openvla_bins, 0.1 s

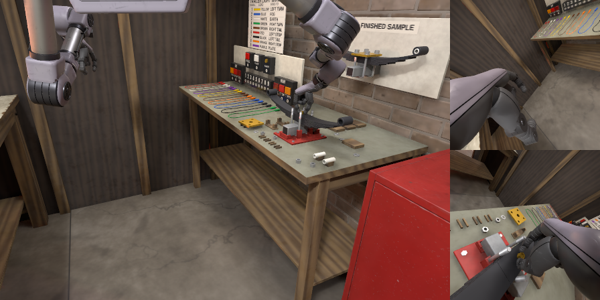R 326 -166 1269, 7 84 54, -73 -33 60, 4, tips 16 33 124, 22 59 125, 5 44 75, -11 40 66, -27 37 60. L -535 -307 1187, 0 91 42, 7 41 -91, 38, tips 15 -10 115, 24 -82 117, 5 -43 74, -11 -40 66, -27 -38 59. Base. Camera 1353, -1 -91 -41

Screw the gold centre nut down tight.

128 128 128 128 126 127 0 129 135 125 127 120 124 128 128 126 128 128 127 128 128 127 128 128 128 128 128 128 100 128 128 128 128 128 128 128 128 128 128 128 128 128 128 128 128 128 128
